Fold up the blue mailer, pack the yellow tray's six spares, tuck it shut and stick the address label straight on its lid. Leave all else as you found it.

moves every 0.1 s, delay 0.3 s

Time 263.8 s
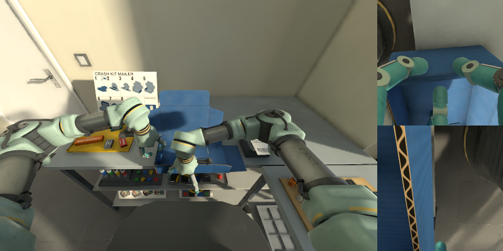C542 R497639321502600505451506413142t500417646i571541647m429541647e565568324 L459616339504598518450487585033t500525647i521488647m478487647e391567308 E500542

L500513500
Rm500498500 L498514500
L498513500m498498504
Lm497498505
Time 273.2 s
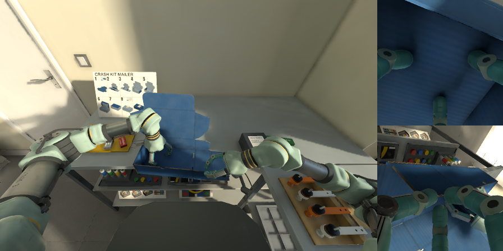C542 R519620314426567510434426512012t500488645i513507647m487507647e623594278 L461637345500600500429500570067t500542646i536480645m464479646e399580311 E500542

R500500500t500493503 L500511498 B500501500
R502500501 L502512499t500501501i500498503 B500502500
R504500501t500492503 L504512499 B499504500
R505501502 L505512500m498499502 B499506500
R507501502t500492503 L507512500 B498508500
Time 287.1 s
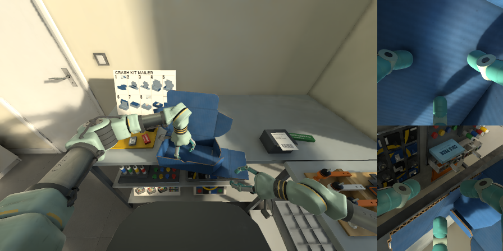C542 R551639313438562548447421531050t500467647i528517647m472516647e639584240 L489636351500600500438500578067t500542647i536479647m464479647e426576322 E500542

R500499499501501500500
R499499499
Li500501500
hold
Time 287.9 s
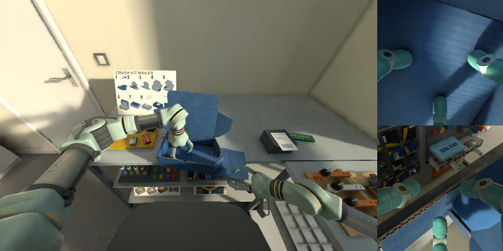C542 R550639315439561550447421532050t500467647i528517647m472516647e637591238 L487637351500600500442500581068t500542647i536479646m464479646e423576321 E500542

R497489508502498498500t500497500i503501500m498502500e495509504 L494516497
R498483499510490493500e500501497 Lt500499500i502502502
R497479493518483489500t500496500i504502500m496502500e503494493 Lm502498501
R497478490524477486500t500497500i503502500e508484494 Lt500500501i503503503m503498502
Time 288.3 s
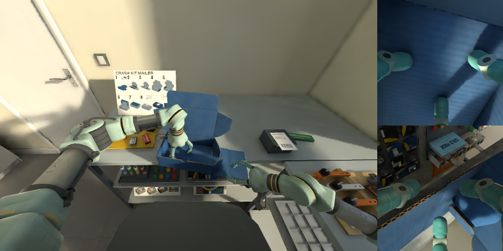C542 R549638320439561550448421532050t500467647i528517647m472516647e634596241 L486637351501600501445500583068t500542646i535478645m462480646e421576321 E500542

R496478488527475484500t500495500i504503500m495502500e512473498
R495480486530472482500 Lt500500501i504504503m503498502
R494482484533470480500t500495499i504502500m496503500 Lm504497502
R495484484536468479500t500497499m497502500 Li505504502m504497501
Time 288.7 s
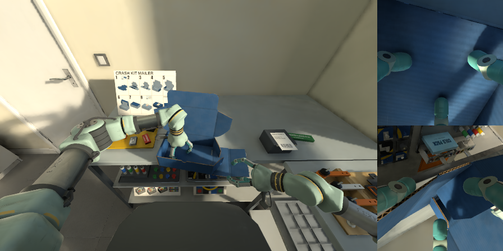C542 R549631319436558550434425504060t500461647i533519647m468519647e635594240 L486637351501600500445500584068t500542646i535477646m462480646e421576322 E500542

R496486485537468479500t500496499i505503500m495503500 L495517497500500501500i505505502
R497488486538466479500
R497490488538466479500t500498500i505503500m495503500 Li506505502m504497500
R498492491535468481500 Li506505502
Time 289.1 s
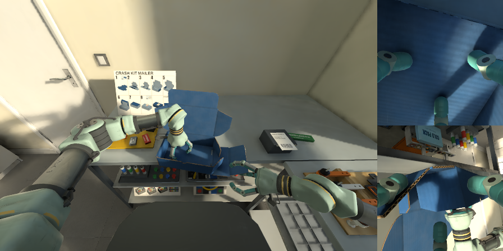C542 R547626313432554549427451453072t500452647i536521647m463521647e639583240 L486637351501600500445501583068t500542647i535477646m462480647e421576321 E500542

R499495495532472483500t500501500 Lm505496500
R499496496529475485500t500501500i503501500m498501500 Li507506502
R499497499527476487500i502501500 Lm505496501
R499497502525478488500
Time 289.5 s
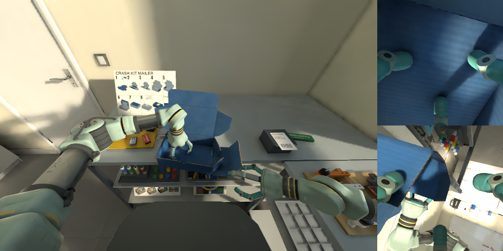C542 R547623309426551544447495416083t500448646i541524647m458524647e642572242 L486637351501600500445500583068t500542647i535478646m463480646e421576322 E500542

R499497505524478490500
R498497506524478490500t500499500i502501500m498501500 Li508506502
R498496510528476490500t500498500
R498496514532473489500t500499500i501501500
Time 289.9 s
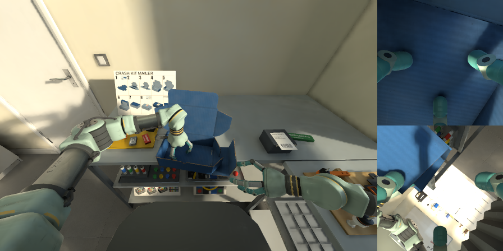C542 R547622309422549539473530408084t500449646i543525647m457525647e642568243 L486637351501600500444500583068t500542647i535478646m464479647e421576322 E500542

R495496520535472489500t500496500i502502500m497501500e492531510 Lt500499500
R491495526535472489500t500499500i501501500m499501500 Li509507503
R487495531535474489500t500497500i503502500m497502500
R485495535535475490500t500499500i501500500m499501500
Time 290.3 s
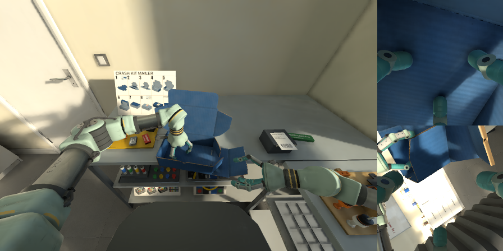C542 R547621313418547532504561421087t500448646i545526647m455526647e642572245 L486637351501600500444500583068t500542647i535478646m464479647e421576322 E500542

R481496534532478491500t500498500i503501500m497501500 L494517497i510507502m503496500
R478497531527482493500t500499500i501500500m499501500
R475498528522486494500t500498500i502501500m498501500
R473498527520488495500t500499500m499501500
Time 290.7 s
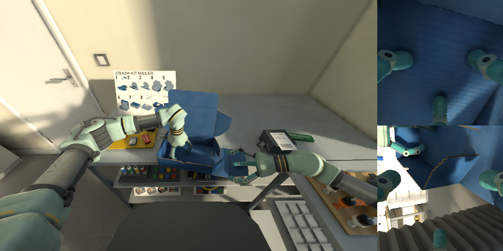C542 R543620323414545525533585458092t500445646i547527647m453527647e637585252 L486637351501600500444501583067t500543647i535479647m464479647e421576322 E500542

R475500522515490495500t500498500i502501500m498501500 Li511507502
R480502515510494496500t500499500m499500500 Lt500498500
R485505507t500499500m499501500 Lm502497501
R488506503502499498500 Li512507502
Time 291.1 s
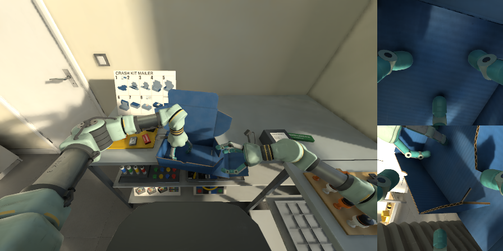C542 R535619333413545522543589489096t500444646i548528647m451528647e630594263 L486637351500600500444500583067t500543647i535479646m464479646e422576321 E500542

R488507502t500499500i501501500m499501500
R489507503502499499500 Li512508502m501497501
R491506503i501501500
R494504502501500499500 Li513508502
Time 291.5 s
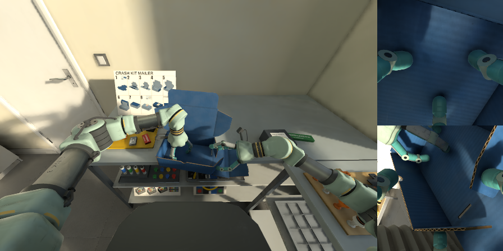C542 R530621335414546521547588496099t500443646i549528647m450529647e626598269 L486637351500600500444500583067t500543647i535479646m465479646e422576321 E500542

Ri501500500m500500499 Lt500497500
R497500500 Lm500497501
hold
Rm501499500 Li514508502
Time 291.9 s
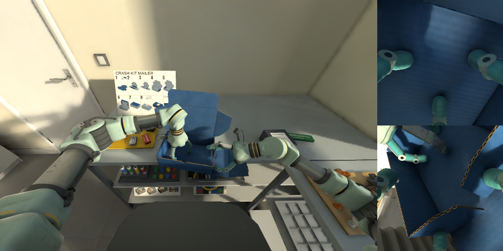C542 R528623336414547521548588498101t500442646i550529647m449530647e624599271 L486637351500600500444500583067t500543647i535479646m465479646e421576321 E500542

hold
Re502496502
Rm501498501e505487505 Lm499497501
Re508480507 Lt500496500i515508502
Re508476508
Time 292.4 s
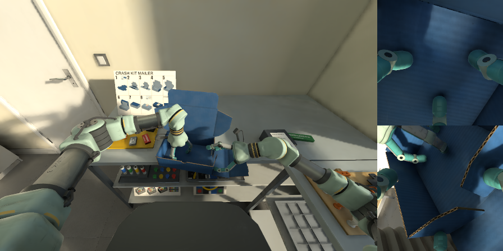C542 R528623336414547521548588498101t500442646i551529647m449530646e624599271 L486637351500600500444500583067t500543647i535479646m465479646e422576321 E500542

Rm501498501e507477508
Re506477509 Lm498497501
Ri499500500e505478509 Li515506502
Re504479509
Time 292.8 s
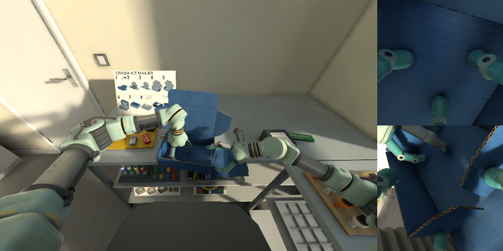C542 R528623336414547521548588498101t500442646i551529647m449530646e626594273 L486637351500600500444500583067t500543647i536480646m465479646e421576321 E500542

Rm501498500e503481508
hold
Rm502497500 Li514505502
Lm498498502
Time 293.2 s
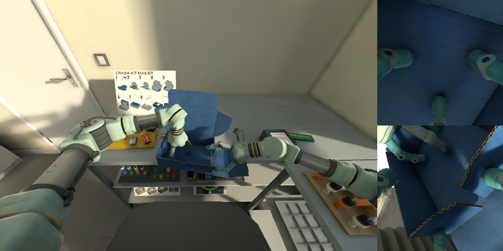C542 R528623336414547521548588498101t500442646i551530647m449530647e628585276 L486637351500600500445500583068t500542647i537480646m464478646e421576321 E500542

Ri500499500 Li514504502
Lm497498501
hold
R498499501t500501500i499499500m502498500
R499499505501500499500t500505500i494496500m506496500 Li514503502
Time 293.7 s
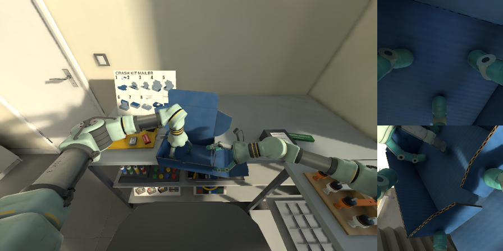C542 R528623336414547521548588498101t500442646i550530647m449529647e629582277 L486637351501600500445500583067t500542647i537480646m464479647e421576321 E500542

R498499509502499498500t500508500i489493500m511493500 Lm497499501
R493498513504498496500t500513500i483490499m518490499
R486499514505498495500t500497500i504502500m499501500 Lt500497499m496499501
R478498511506498495500i510505500m492504500 Li513502502
R473499507505498497500i514507500m488506500
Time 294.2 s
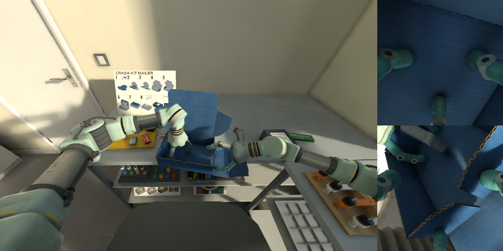C542 R528623337415548521549587498092t500447646i546527647m452528647e628582278 L486637351500600500445500583067t500542647i537480646m464479647e421576321 E500542

R471499502503498498500t500497500i510505500m492504500
R471499499501498499500i507503499m494502500 Lt500499500i514501502
R472498498499498499500e486498519
R474498498498498499500i502500500m498499500 Lt500500501
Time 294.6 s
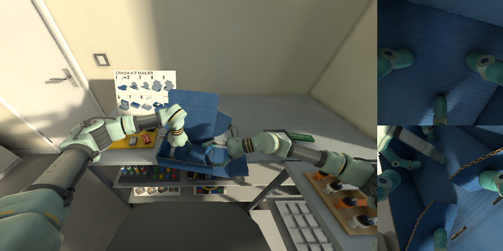C542 R523623341417551522553585505095t500444647i548528647m452528647e625582284 L486637351501600499445501583066t500540646i536480646m464479646e421576321 E500542

R478498498i500499500m499499500 Li514500502
R484499498498499499500i499498500m500498500 Lt500501501
R490499498i498498500m501498500
R495499500500500500500i498497501m501497500 Lt500502501
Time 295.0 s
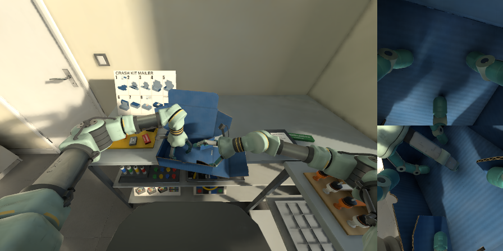C542 R514623341417552519554584507104t500444647i554532646m448531647e620582290 L486637351501600499445501583066t500540646i536480646m464479646e421576321 E500542

R499501505501502501500i498498501 Li514499503
R501502510503504501500 Lt500503501
R503504514504506501500i499499500m500498499
R503504514504506501500
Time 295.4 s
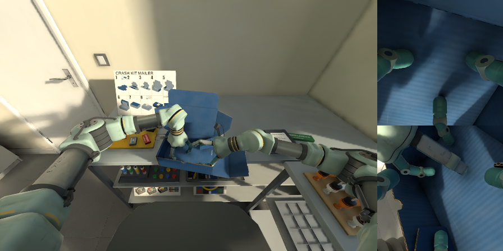C542 R510623340417553518555584506101t500443647i552530646m450530647e618582293 L486637351501600500445501583066t500540646i536480646m464479646e422576321 E500542

R503504512504505501500 Lt500504501i514498503m496499502
R502502510503504501500
R501501506 Li515497502
R502500502m500501501 Lt500505500
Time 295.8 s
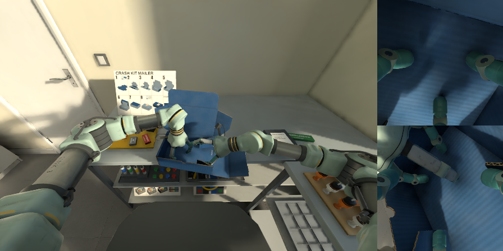C542 R511624344417551524554584507097t500443647i549528647m451527646e618583293 L486637351500600500445500584066t500540647i536480646m464479646e422576321 E500542

R511497496498500500500
R522495491496500501500 Li515496502m496498501
R532492487494501501500 Lt500504501
R537492486494503502500i499500500m501500500
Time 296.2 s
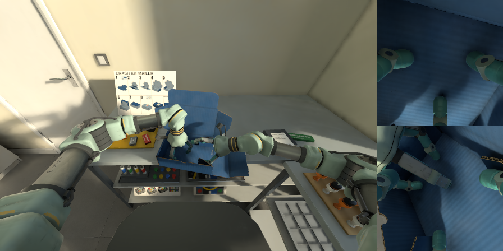C542 R512624347418549528553584507096t500443647i548527647m451527646e618584292 L486637351501600500445501584066t500540647i536480646m464479647e422576321 E500542

R541491486492505503500t500506500i492496500m508495500 Li515496502
R542493487489508504500t500513499i484491498m516491498
R536493485483514506500t500521498i475486495m525486496 Lt500503501i515495502
R527496482477518508500t500521496i477487494m524486494
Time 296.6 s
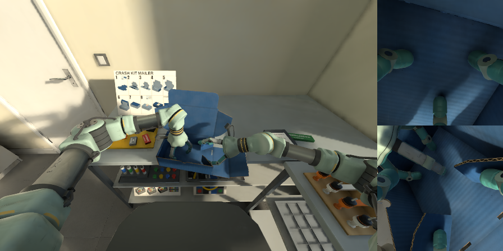C542 R522622343418550527552585502097t500443647i548527647m451528647e624581285 L486637351501600500445501584068t500542646i536480646m464479647e422576321 E500542

R516497479472522510500t500494501i509506502m491505502
R510499479469524511500t500491502i514508504m487508503 Li515495502
R506499478468525512500t500490502i515508503m486508503
R506500478468525513500t500501500i503502500m497502500 Li515494502
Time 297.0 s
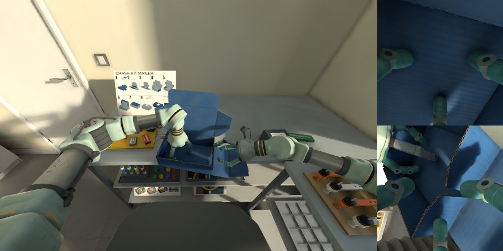C542 R535620338418549530545587479046t500464645i525514643m475515643e632577273 L486637351501600500445500584068t500542647i536480646m464479647e421576321 E500542

R505499478469525514500t500501500
R505500478468525515500t500504500i497498500m503498500
R504500477468525516500t500506499i492495499m508495499
R503501477467525517500t500504500i497498500m503498500 Lm495499501
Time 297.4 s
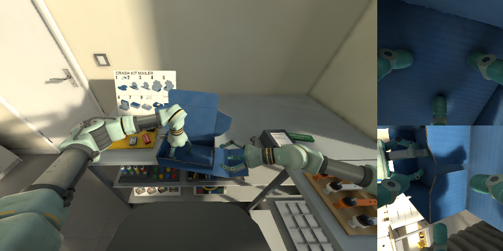C542 R539620331421550535521576439073t500455647i539522647m462522647e636573266 L486637351501600500445500584068t500542647i536480646m464479647e421576321 E500542

R501503476467524519500t500504499i495497499m505497499
R497506476466523521500t500511498i488493497m512493497
R493509477466522523500t500503500i496498500m504498500 Li516493503m496500501
R489511477467521523500t500508499i490494498m510494498
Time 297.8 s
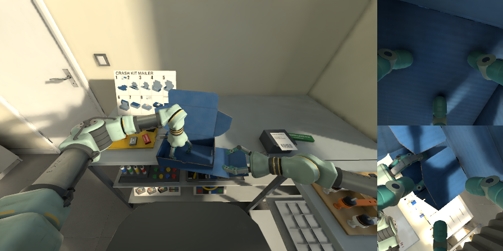C542 R542621323423549540487548414061t500461646i533519646m467519646e639571258 L486637351501600500445500584068t500542647i536480646m464478647e421576321 E500542

R488512478469519523500t500497502i505503502m495503502
R487511479471517522500i504502502m496502502e498519487
R487513480472516521500t500496501e497523484 Li516493502
R486515481473516521500t500499500e495530480
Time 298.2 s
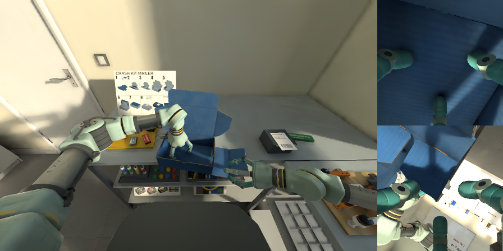C542 R541623316421545542455505411045t500468645i526515645m474515645e640573253 L486637351501600500445500584068t500542647i536480646m464479647e422576322 E500542

R487520482475515519500i501501500m499501500
R491527487482511514500
R495532493 Li516492502
R498530498497502503500
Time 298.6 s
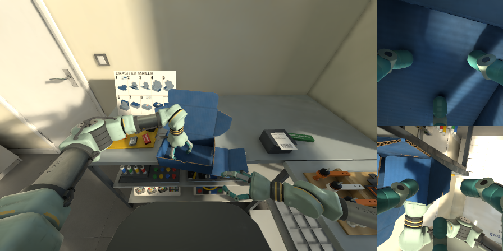C542 R536628309419539543443463426052t500465647i529517647m471517647e639581247 L486637351500600500445500584068t500542647i536480646m464479647e422576322 E500542

R498524499 Li517492502
Lm496501501
hold
R499500500 Lt500504500
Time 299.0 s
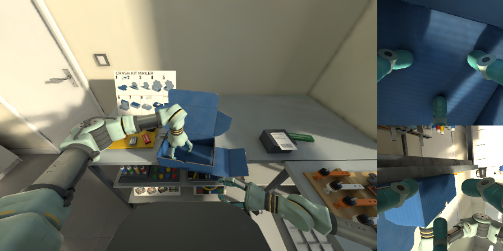C542 R534637306418535545443445439054t500465647i530518647m470517647e636591243 L486637351500600500445500584068t500542647i536480646m463479647e422576322 E500542

hold
Li517491502
hold
hold
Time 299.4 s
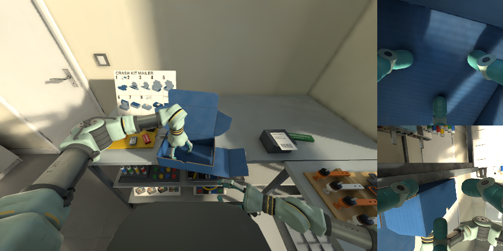C542 R534641305418535545443445439054t500465647i530518647m470518647e636592243 L486637351500600500445500584068t500543647i536480646m463479646e422576322 E500542

R498499500 Lt500502501
R497499501
hold
R497499501 Lt500502501
Li518491502
Lm496502501
